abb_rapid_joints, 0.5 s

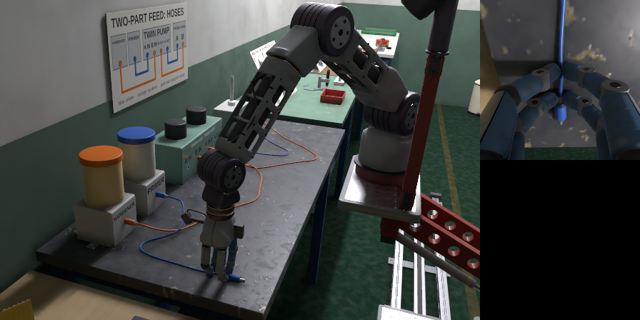R joints -60 50 91 0 40 149, 586 535 16, 0 0 -100, 1 -100 0, 0, tips 18 -7 148, 18 10 148, -18 10 147, -18 -11 146. Torso joints 430. Base. Camera 281 1323 654, 29 -87 -39, -94 -33 4
MoveAbsJ [-59.8,50.0,90.5,-0.3,39.6,149.3], vmax, fine, tool0;
g_MoveTo 0.3;
Set_thumb [18.4,-6.5,147.7];
Set_index [18.4,9.7,147.7];
Set_middle [-18.4,10.2,146.5];
Set_ring [-18.4,-10.7,146.2];
Set_torso [430.0];
Set_base [0.0,0.0,0.0];

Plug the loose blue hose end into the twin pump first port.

MoveAbsJ [-59.8,49.6,90.8,-0.2,39.9,148.9], vmax, fine, tool0;
g_MoveTo 0.0;
Set_thumb [18.4,6.0,142.0];
Set_index [18.4,-8.3,139.9];
Set_middle [-18.4,-3.6,140.8];
Set_ring [-18.4,2.2,141.2];
Set_base [0.0,-0.2,0.0];
